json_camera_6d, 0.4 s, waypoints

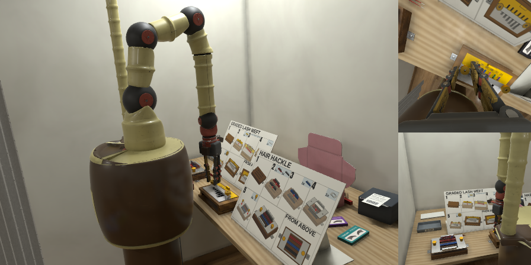R 62 211 1467, 9 96 25, 80 8 -59, 33. Base. Camera 662, -9 -96 -25
{"arm": {"position": [0.062, 0.211, 1.467], "rotation": [0.592, -0.255, 0.765, 0.801, 0.085, -0.592], "gripper": 0.033}, "base": [0.000, 0.000, 0.000]}

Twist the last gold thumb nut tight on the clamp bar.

{"arm": {"position": [0.056, 0.129, 1.445], "rotation": [0.592, -0.255, 0.765, 0.801, 0.084, -0.592], "gripper": 0.033}, "base": [0.000, 0.000, 0.000]}
